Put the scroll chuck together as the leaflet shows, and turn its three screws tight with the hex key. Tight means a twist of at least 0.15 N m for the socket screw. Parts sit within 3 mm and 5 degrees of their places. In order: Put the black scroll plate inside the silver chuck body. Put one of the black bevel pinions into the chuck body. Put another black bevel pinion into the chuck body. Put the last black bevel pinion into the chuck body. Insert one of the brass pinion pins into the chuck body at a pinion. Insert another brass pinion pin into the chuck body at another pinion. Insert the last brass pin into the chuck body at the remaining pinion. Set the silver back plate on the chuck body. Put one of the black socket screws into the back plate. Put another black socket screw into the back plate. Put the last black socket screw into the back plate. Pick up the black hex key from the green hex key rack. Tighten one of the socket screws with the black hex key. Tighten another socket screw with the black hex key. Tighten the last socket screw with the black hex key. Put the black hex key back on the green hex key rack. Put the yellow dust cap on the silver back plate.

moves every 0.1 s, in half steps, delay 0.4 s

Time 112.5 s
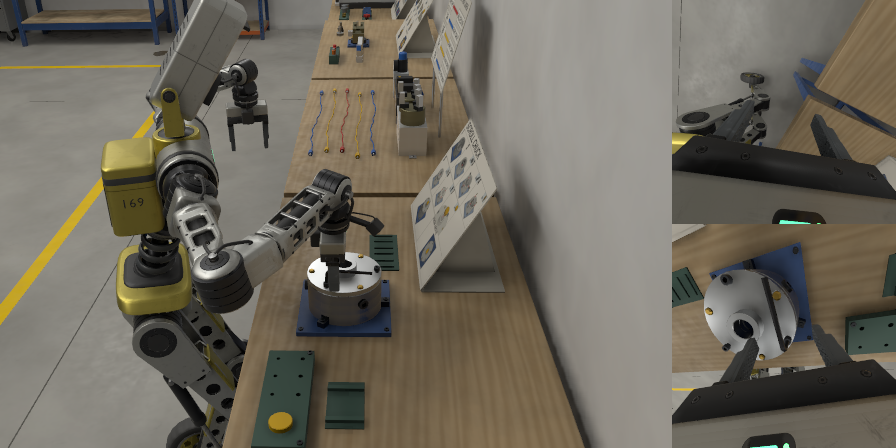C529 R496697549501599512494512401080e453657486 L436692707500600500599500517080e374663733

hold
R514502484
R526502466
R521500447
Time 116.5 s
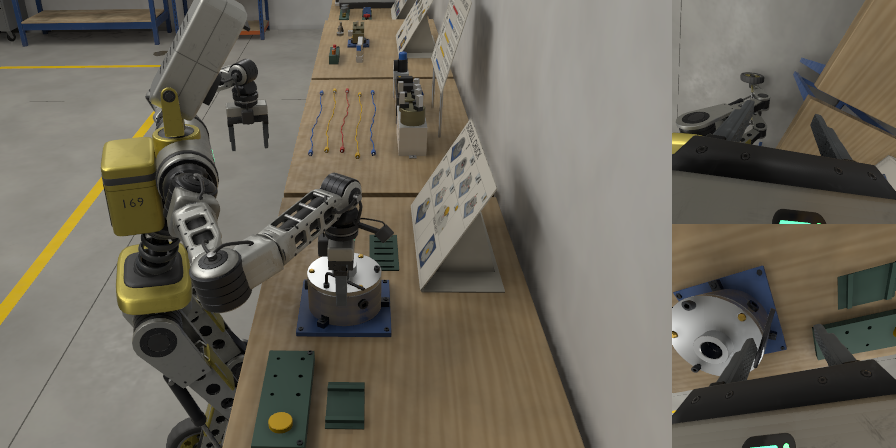C529 R498698534500600500494500400080e450656485 L436692707500600500599500517080e374663733

R459500558
R487502570
R514502571
R542500557
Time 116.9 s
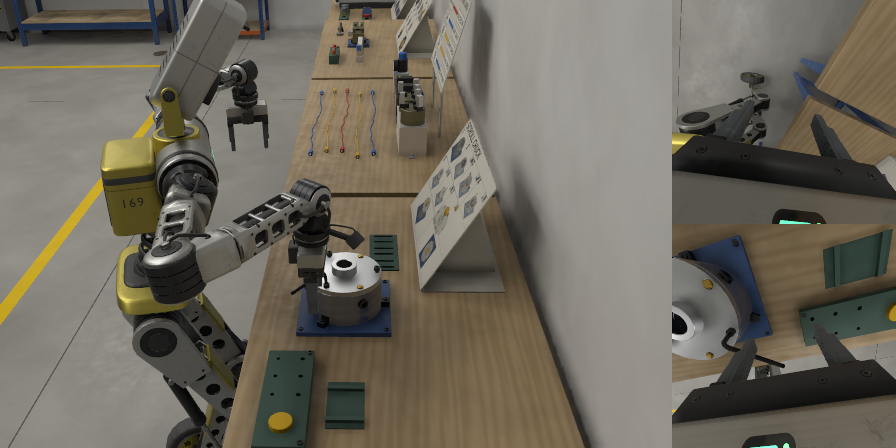C529 R484698531501600500494500400080e433649481 L436692707500600500599500517080e374663733

R563500536
R571500504
R567500477
R550500451
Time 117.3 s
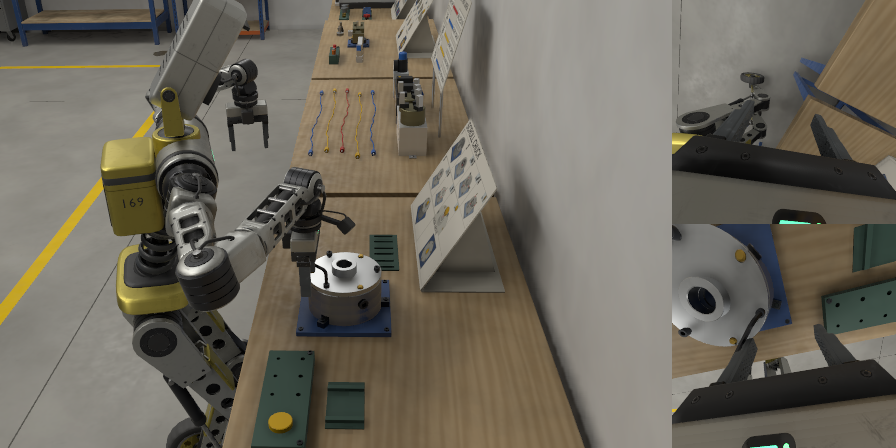C529 R483698546500600500494500400080e445654483 L436692707500600500599500517080e374662733

R527502434
R496500428
R469500434
R444500457
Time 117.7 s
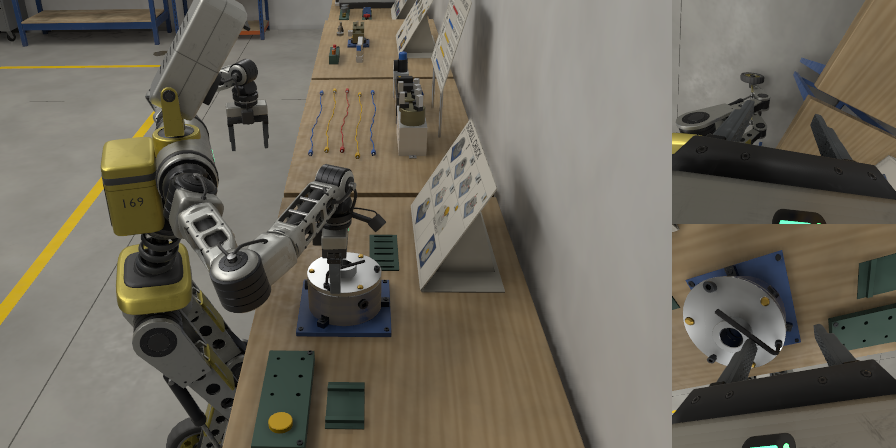C529 R497698545500600500494500400080e457658488 L436692707500600500599500517080e374662733

R431500481
R431500511
R439500541e484502498
R464500561
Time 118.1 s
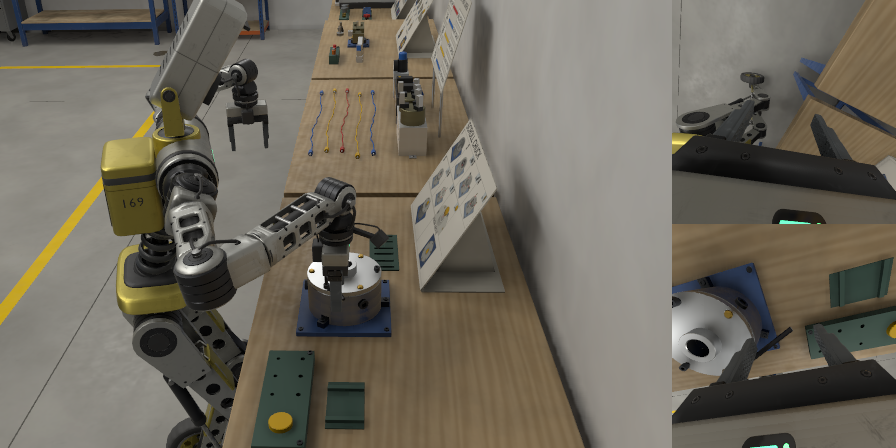C529 R495698531500600500494500400080e444653483 L436692707500600500599500517080e374662733

R491500570
R521502568
R546502556
R565500530
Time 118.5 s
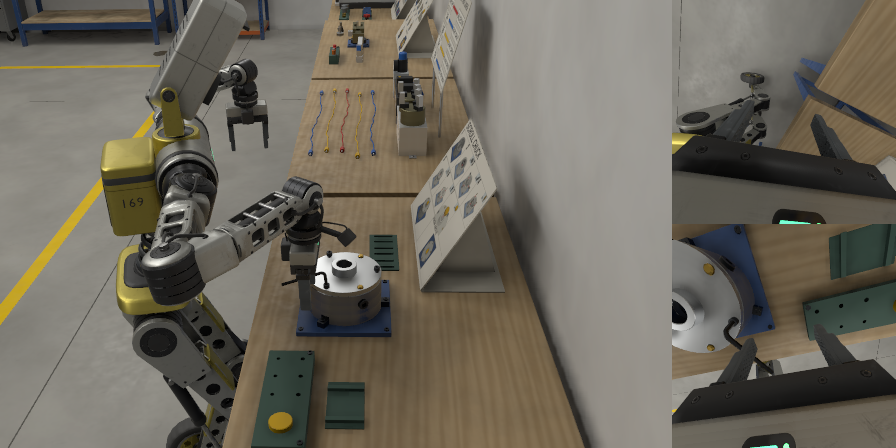C529 R481698535501600500494500400080e433649481 L436692707500600500599500517080e374662733

R571500502
R560500480
R544500466
R527500460
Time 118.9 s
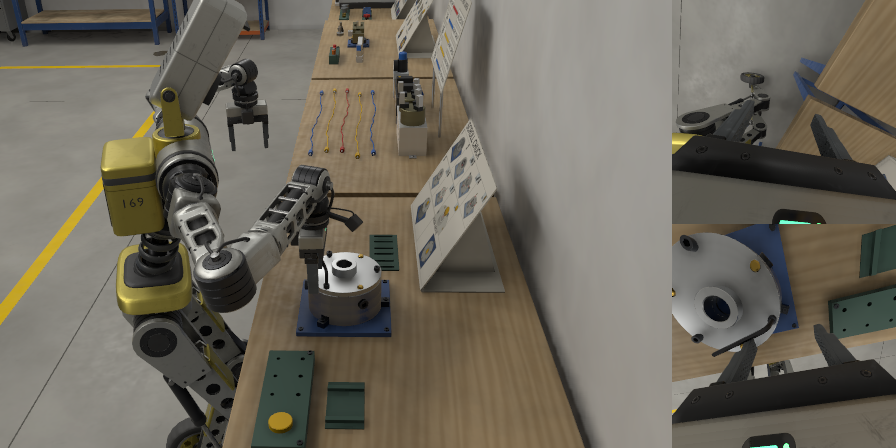C529 R487698549500600500494500400080e452656485 L436692707500600500599500517080e374663733

R515500460
R508500467
R502500473
R499500478
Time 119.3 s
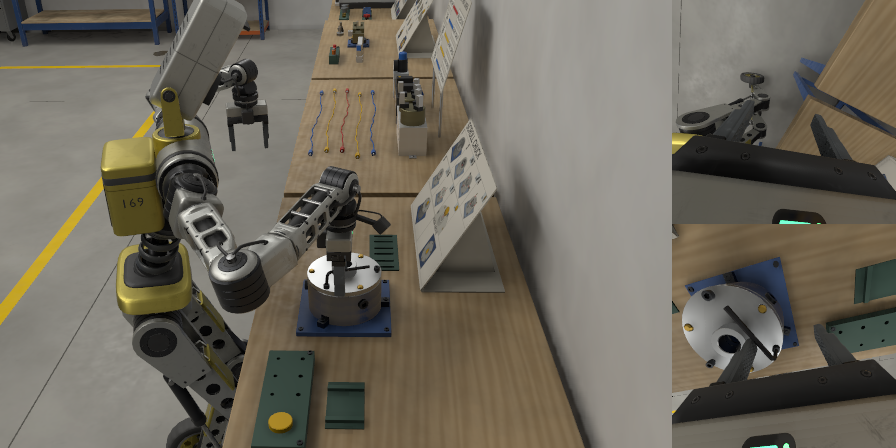C529 R499698544500600500494500400080e457658487 L436692707500600500599500517080e374663733

R500500482
R498502486
R498502488
hold
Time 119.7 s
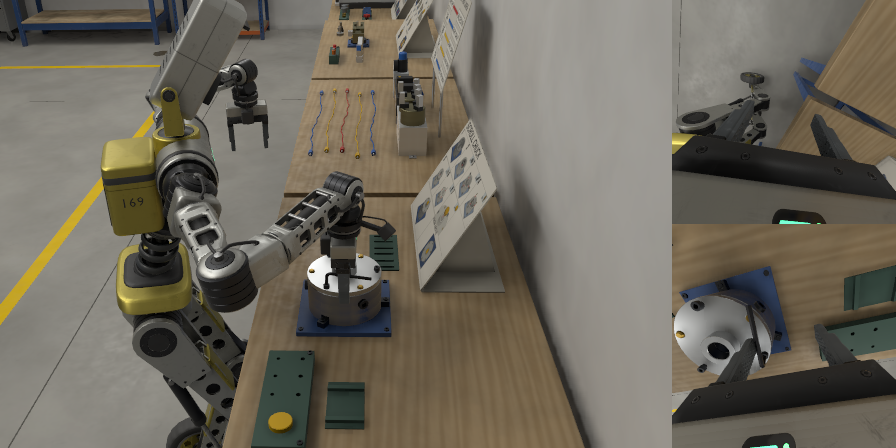C529 R500698539500600501494501400082e453657486 L436692707500600500599500517080e374663733

hold
R483502508497510505500
R466504529497518508488
R460504550499520510500
R467500555501522510470
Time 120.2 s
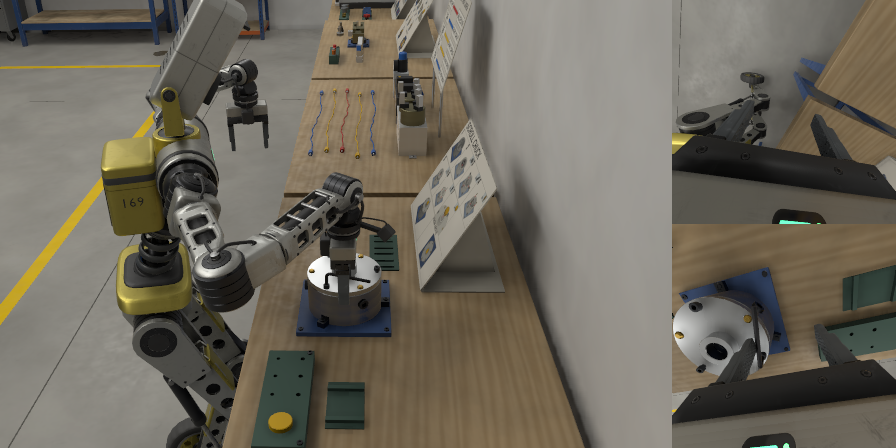C529 R500698538500600502494502400082e451656485 L436692707500600500599500517080e374663733

R478500543501518508500
R485500526501510504500
R494500513500504502500
hold
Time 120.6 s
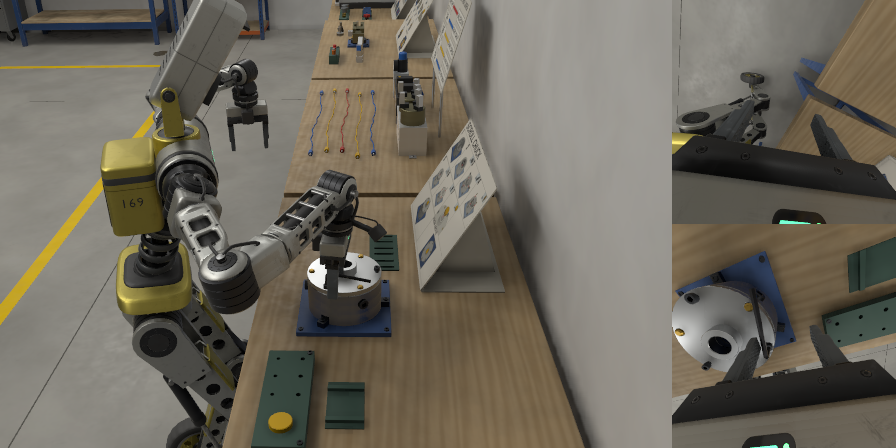C529 R494699544496600501483500402070e455657486 L436692707500600500599500517080e374663733

hold
R500500500500500500476
hold
hold
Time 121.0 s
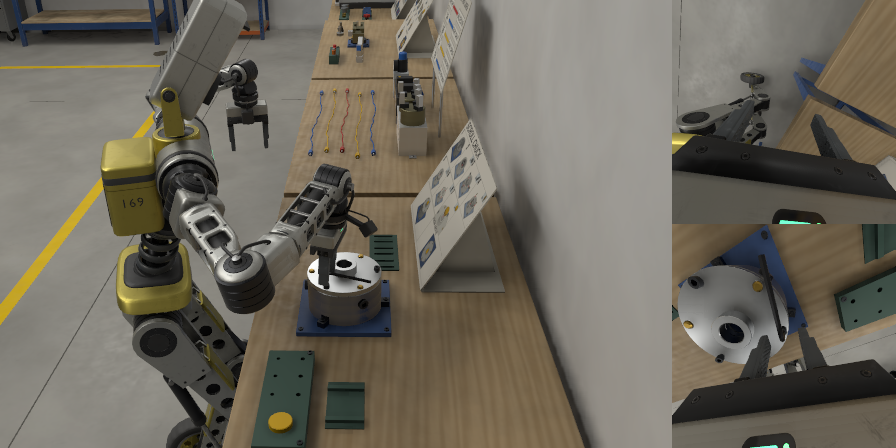C529 R491699550492600502474500404040e459659489 L436692707500600500599500517080e374663733

hold
R500500500500500500484
hold
hold
